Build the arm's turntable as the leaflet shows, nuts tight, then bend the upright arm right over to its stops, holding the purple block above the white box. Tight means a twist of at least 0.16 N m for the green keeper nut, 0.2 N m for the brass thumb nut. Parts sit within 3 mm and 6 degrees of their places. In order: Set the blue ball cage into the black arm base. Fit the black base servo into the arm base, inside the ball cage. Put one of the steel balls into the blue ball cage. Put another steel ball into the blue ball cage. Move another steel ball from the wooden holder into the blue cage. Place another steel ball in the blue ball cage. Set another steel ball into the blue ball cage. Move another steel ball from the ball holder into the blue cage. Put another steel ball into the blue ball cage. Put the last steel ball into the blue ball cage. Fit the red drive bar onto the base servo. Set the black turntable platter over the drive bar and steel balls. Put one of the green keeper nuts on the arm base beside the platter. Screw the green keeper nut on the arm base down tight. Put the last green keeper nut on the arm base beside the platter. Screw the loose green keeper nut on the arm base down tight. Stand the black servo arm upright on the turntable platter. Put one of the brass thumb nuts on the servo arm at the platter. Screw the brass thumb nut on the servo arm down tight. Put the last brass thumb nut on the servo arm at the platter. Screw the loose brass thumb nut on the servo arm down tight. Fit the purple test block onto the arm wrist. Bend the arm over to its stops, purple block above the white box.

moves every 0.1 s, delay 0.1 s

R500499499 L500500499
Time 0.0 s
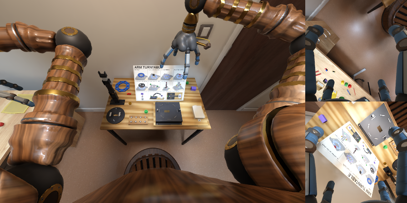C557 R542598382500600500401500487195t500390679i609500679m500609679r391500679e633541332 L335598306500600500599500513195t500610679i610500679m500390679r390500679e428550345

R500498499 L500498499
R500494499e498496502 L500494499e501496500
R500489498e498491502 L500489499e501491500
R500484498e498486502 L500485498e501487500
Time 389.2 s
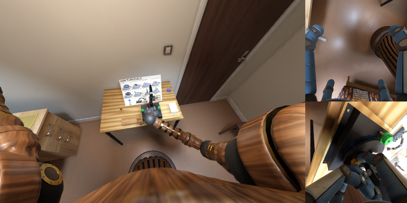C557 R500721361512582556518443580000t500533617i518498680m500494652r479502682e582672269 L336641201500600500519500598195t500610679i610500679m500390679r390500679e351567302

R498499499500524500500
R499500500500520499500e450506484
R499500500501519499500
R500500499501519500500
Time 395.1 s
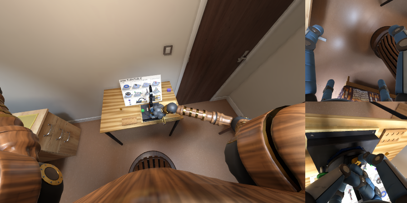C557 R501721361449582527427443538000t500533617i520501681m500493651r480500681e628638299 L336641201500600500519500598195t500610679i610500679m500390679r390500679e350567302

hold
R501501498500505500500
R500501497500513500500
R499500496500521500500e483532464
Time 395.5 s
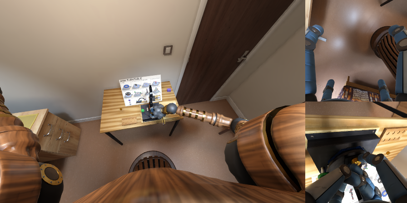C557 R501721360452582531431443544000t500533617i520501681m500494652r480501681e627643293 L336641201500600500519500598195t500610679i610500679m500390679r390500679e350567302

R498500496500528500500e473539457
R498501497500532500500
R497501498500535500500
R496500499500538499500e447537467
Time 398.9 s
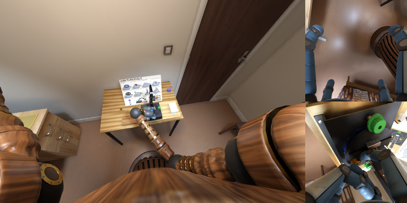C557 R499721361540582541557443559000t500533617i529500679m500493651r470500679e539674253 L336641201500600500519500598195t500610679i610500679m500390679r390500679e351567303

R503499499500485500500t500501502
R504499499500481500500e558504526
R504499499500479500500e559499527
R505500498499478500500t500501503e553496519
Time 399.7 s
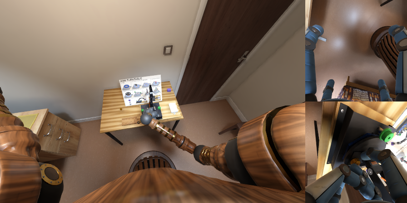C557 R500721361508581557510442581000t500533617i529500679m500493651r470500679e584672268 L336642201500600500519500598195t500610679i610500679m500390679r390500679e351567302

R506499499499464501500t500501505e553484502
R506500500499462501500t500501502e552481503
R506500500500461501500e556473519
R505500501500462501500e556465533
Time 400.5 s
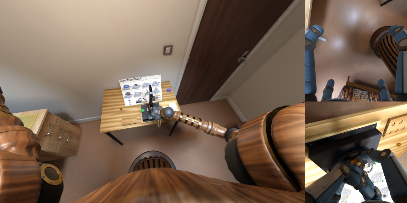C557 R501722361457582537436443552000t500533616i529500679m500493651r470500679e621651285 L336641201500600500519500598195t500610679i610500679m500390679r390500679e350567302

R502497501500483502500
hold
R501499499t500501502
R502500500500499500500
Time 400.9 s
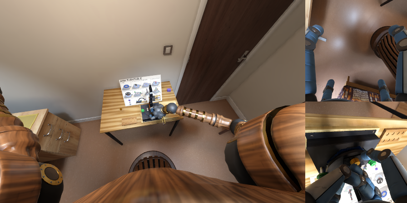C557 R501721361449582527428442538000t500533617i529500679m500493651r470500679e628641296 L336641201500600500519500598195t500610679i610500679m500390679r390500679e350567302

hold
R501499500t500501503
Rt500501504i493500500r507500500
Rt500501505
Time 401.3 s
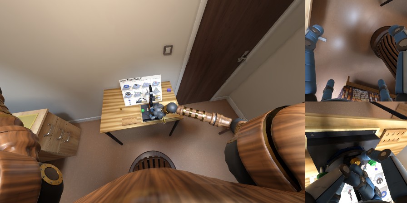C557 R501721361449582527427443538000t500533617i528500679m500493651r471500679e628640296 L336641201500600500519500598195t500610679i610500679m500390679r390500679e350567302

Ri493500500r507500500
Ri493500500r507500500
R501500499i493500500r507500500
Rt500501502i492500498r507499500
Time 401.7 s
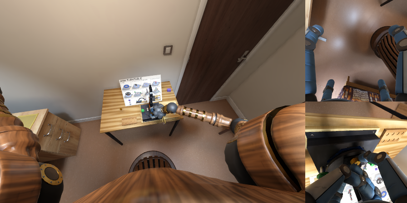C557 R501721361449582527427443538000t500533617i520500680m500493651r479501680e628640296 L336641201500600500519500598195t500610679i610500679m500390679r390500679e350567302

Ri490500497r507499499
Ri489500496r508498498
Rt500501503r510498497
Rt500501504
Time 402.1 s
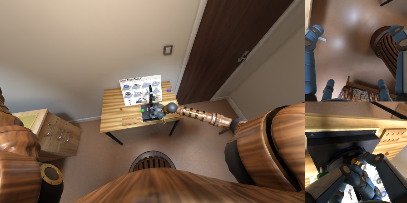C557 R501721361449582527427443538000t500533617i519500681m500493651r480501682e628640296 L336641201500600500519500598195t500610679i610500679m500390679r390500679e350567302

Rt500501505r510498496
Ri490499495
hold
R501500499500501500500
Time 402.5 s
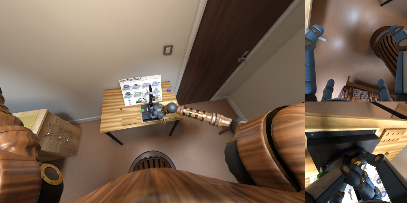C557 R501721361449582527427443538000t500533617i519500681m500493651r480501682e628640296 L336641201500600500519500598195t500610679i610500679m500390679r390500679e350567302

R500501498500507500500
R499501497499515500500
R499501496499524500500
R498501496500530500500
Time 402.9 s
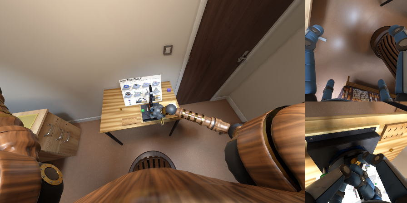C557 R501721361456582536437443553000t500533617i519500681m500494651r480502682e623650285 L336641201500600500519500598195t500610679i610500679m500390679r390500679e350567302

R497500496501534500500
R496501497500537499500
R496500498500540499500
R495500499500542499500e441526487
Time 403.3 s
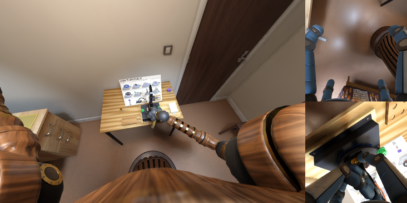C557 R500721361480582554473443577000t500533617i519499681m500493651r480502682e602666267 L336641201500600500519500598195t500610679i610500679m500390679r390500679e351567303

R495500499500542499500e445518505
R496500499500537499500e448513509
R497500500501533499500e444513498
R498500500501530499500
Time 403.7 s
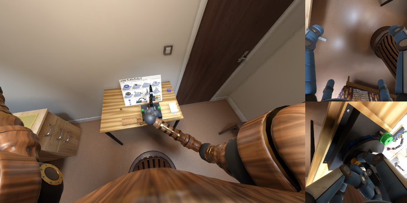C557 R500721361508582556513443581000t500533617i519499681m500494651r480501682e587671268 L336641201500600500519500598195t500610679i610500679m500390679r390500679e351567303

R498500499500526499500
R498500500500523499500
R499500500500522499500
R499500499500521500500
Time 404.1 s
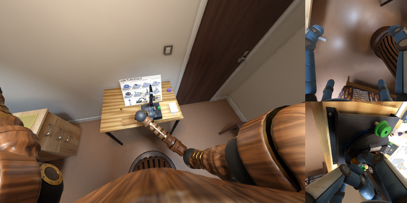C557 R499721361529582549542443571000t500534617i519499681m500493651r480501682e562675262 L336641201500600500519500598195t500610679i610500679m500390679r390500679e351567303

R499500500501520500500e437494477
R500500500501514499500
R500501497501506499500
hold
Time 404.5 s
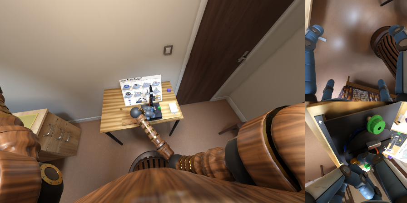C557 R499721361540582541557443559000t500533617i519499681m500494651r480501682e539674253 L336642201500600500519500598195t500610679i610500679m500390679r390500679e352567303

hold
R502500500
Rt500501504i507500500m500492494r493500500
hold
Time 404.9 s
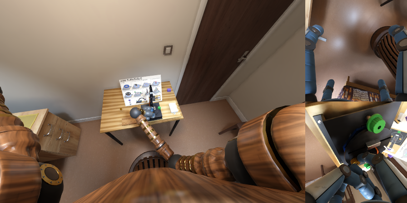C557 R499721361540582541557442558000t500533617i519499681m500493651r480501682e538674253 L336641201500600500519500598195t500610679i610500679m500390679r390500679e351567303

Rt500501505r493500500
Ri507501500r495500500
Rr497499499
Rt500500502i504501499r497499499
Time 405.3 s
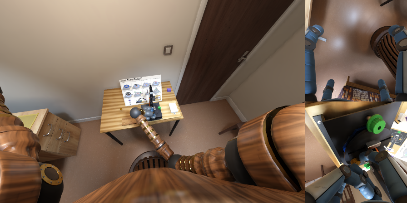C557 R499721361540582541557442558000t500533617i527499680m500494653r472501682e538674253 L336641201500600500519500598195t500610679i610500679m500390679r390500679e351567302

Rr498499499
Ri501500499r499500498
Rt500501503m500492492r500500498
hold
Rt500502505m500492493
hold
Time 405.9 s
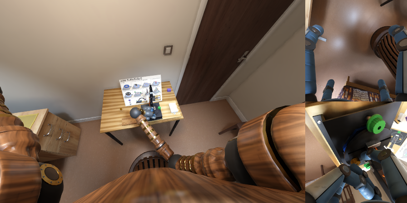C557 R499721361540582541557442558000t500533616i530500679m500493651r471500679e538674253 L336641201500600500519500598195t500610679i610500679m500390679r390500679e351567302

hold
R502500498500492500500t500501505
R503500498500484500500t500500502m500492493
R504499499500481500500
R505499499499479501500e559500525
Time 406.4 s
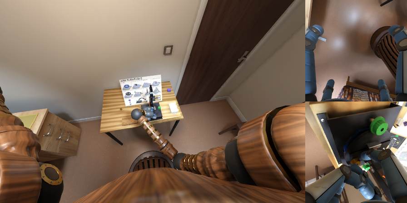C557 R500721361534581547548442566000t500533617i530500679m500494652r471500679e556675260 L336641201500600500519500598195t500610679i610500679m500390679r390500679e352567303

R505499498499477501500t500501503m500492493e554497517
R505500497499476500500t500501504m500492493e547495508
R503500497499475500500e543494505
R503500498499471501500t500501505e551490509
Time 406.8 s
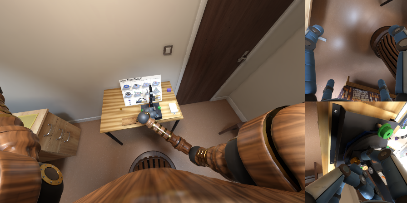C557 R500721361516582556522442579000t500533616i530500679m500493651r471500679e578673265 L336641201500600500519500598195t500610679i610500679m500390679r390500679e351567302

R505500499499467501500
R506500499500465501500e559480514
R506500500500463501500t500501502e558475517
R506499501499461501500e558468527
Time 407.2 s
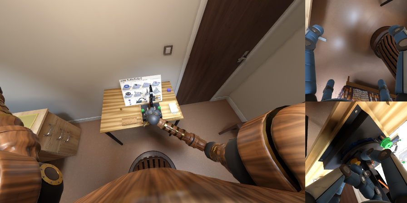C557 R500721361492582557488442581000t500533617i530500679m500493652r471500679e597668270 L336641201500600500519500598195t500610679i610500679m500390679r390500679e351567302

R505499501499462501500e555462537
R505499502499465501500t500501503e548458543
R504499502499466501500t500501504e536462538
R503498502500468501500e528461539
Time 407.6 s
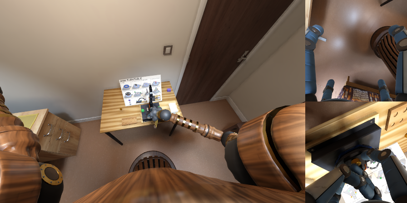C557 R501722361462582542443443559000t500533617i530500679m500493651r471500679e622649288 L336641201500600500519500598195t500610679i610500679m500390679r390500679e350567302

R503498502500472502500t500501505
R503498502499483502500
R502498502499493501500
Rt500501502
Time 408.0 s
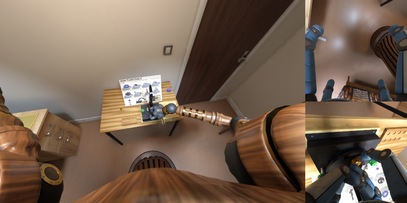C557 R501722361450582527428443539000t500533617i530500679m500493652r471500679e628638300 L336642201500600500519500598195t500610679i610500679m500390679r390500679e350567302

hold
hold
Rt500501503
Rt500501504i493500500r507500500
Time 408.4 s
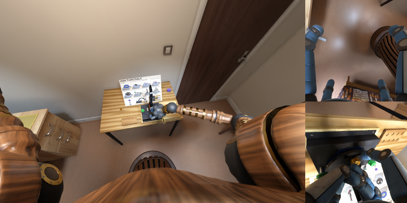C557 R501721361449582526427443538000t500533617i530500679m500493651r471500679e629636301 L336642201500600500519500598195t500610679i610500679m500390679r390500679e350567302

Ri486500493r514500493
Rt500501505i486500493r514500493
Ri486500492r514500492
Ri486500492r514500492
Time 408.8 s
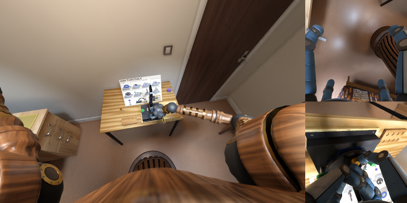C557 R501722361449582526427443538000t500533617i520500675m500493652r480500675e629636301 L336642201500600500519500598195t500610679i610500679m500390679r390500679e350567302

Rt500501502i487501492
hold
hold
Rt500501503
Rt500501504r513499492
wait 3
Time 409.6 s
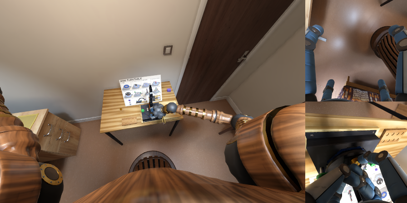C557 R501722361449582526427443538000t500533616i519500674m500493652r481500675e629636301 L336642201500600500519500598195t500610679i610500679m500390679r390500679e350567302

R501499497501508500500
R500499496501517500500
R499499496500525500500e479540457
R498499496500530500500e469543454
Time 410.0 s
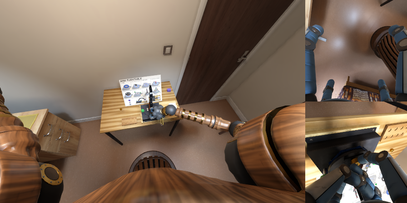C557 R501722360454582534434443549000t500533617i519500674m500493652r481500675e626643293 L336642200500600500519500598195t500610679i610500679m500390679r390500679e350567302

R498499496500534500500e459545452
R497499497501536500500e453540461
R496499498501536499500e455528483
R497498498500537499500e455521497
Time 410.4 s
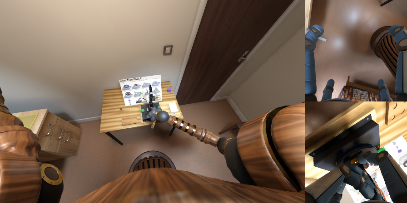C557 R500721361479582553471443577000t500533616i519500674m500493652r481500675e607663274 L336641201500600500519500598195t500610679i610500679m500390679r390500679e351567302

R497499499500537500500
R497499499501536499500
R497498499501535499500
R497498499501532499500e435516483
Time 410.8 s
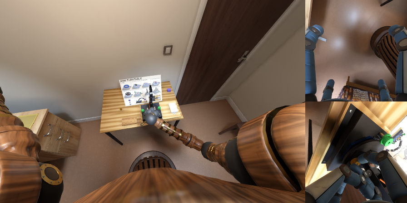C557 R500721361509582556515443581000t500533617i519499674m500493652r481500674e583672268 L336641201500600500519500598195t500610679i610500679m500390679r390500679e351567302

R498499499500526499500e446510489
R499499500500521499500e455506490
R500499500501518500500
R500499499501518500500
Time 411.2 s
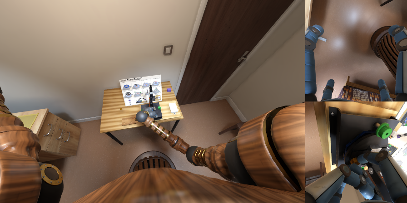C557 R499721361526582551538443573000t500533617i519499674m500493652r481499674e567675265 L336641201500600500519500598195t500610679i610500679m500390679r390500679e351567302

R499499499501518499500
R499499499500517499500
R499499499500514499500e446492479
R500499500501507500500
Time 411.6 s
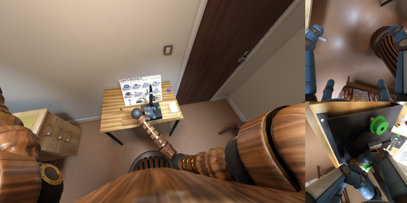C557 R499721361539583541557443560000t500533617i519499674m500493652r481500674e539674253 L336642201500600500519500598195t500610679i610500679m500390679r390500679e351567302

hold
R502499499501500500500
hold
R501499499i507500500r493500500
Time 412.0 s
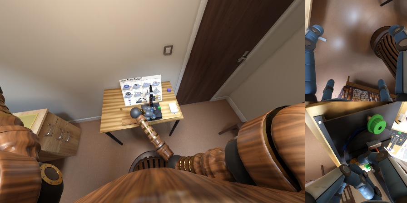C557 R499721361540582541558443558000t500533617i519499674m500493652r481500674e537674252 L336641201500600500519500598195t500610679i610500679m500390679r390500679e351567302

hold
Rt500501505i507500500r493500500
Ri507500499r493500499
R501499499i507500502r493500502
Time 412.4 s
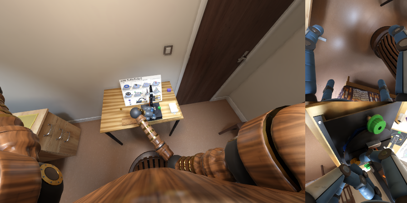C557 R499721361540582541558443558000t500533617i526499674m500493652r474500674e538674252 L336642201500600500519500598195t500610679i610500679m500390679r390500679e351567302

Rt500501502i504501503r496500503
Ri498501502r501500502
Ri497501502r502500502
Rt500501503i499500502r501500502
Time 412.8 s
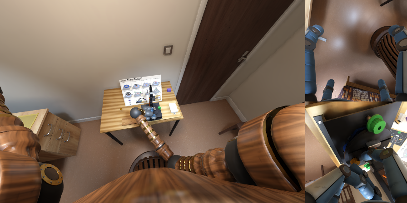C557 R499721361540582541558443558000t500533617i529500676m500493652r470500676e538674252 L336641201500600500519500598195t500610679i610500679m500390679r390500679e351567302

Rt500501504i501500502
Rt500501505
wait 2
R502500498500493500500t500501505r500500501
R503499498500486500500t500501502
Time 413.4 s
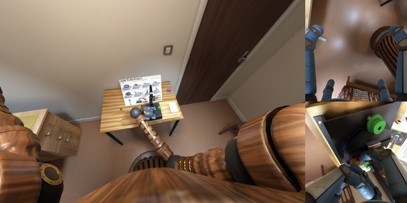C557 R499721361540582541558443558000t500533617i530500678m500493652r470500678e538673252 L336641201500600500519500598195t500610679i610500679m500390679r390500679e351567303

R504498499501484500500
R504498499500482500500e557501529
R504499499499480500500t500501503e552498524
R505501498499479500500t500501504e546496515
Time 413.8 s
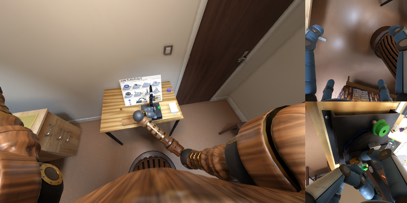C557 R499721361530581550542442570000t500533617i530500678m500493652r470500679e561675262 L336641201500600500519500598195t500610679i610500679m500390679r390500679e351567303

R503500497499479500500t500501505e540495507
R504500497499478501500e540493505
R504500498499473501500e550488511
R506500499499468500500t500501505e556484514
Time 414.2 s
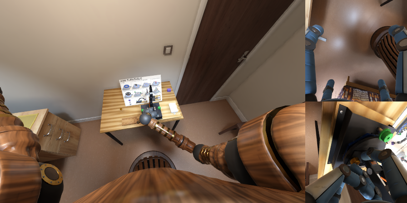C557 R500721360513581557517442580000t500533617i530500678m500493652r470500679e580673267 L336642201500600500519500598195t500610679i610500679m500390679r390500679e351567302

R506499500500466501500t500501502e551484504
R506499500500464501500e551480506
R506499500499462501500e555471521
R505500501499462501500t500501503e554463535
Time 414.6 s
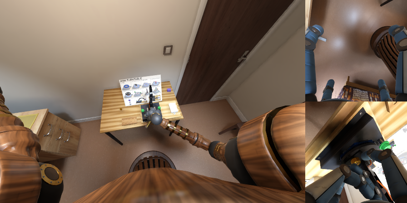C557 R500721360481582554471442576000t500533617i530500678m500493652r470500679e609662274 L336641201500600500519500598195t500610679i610500679m500390679r390500679e351567302

R504499502499463501500t500501504e548459543
R504499502499465501500t500501505e537462539
R504498503500468501500e529461540
R503498503500473501500e523458545
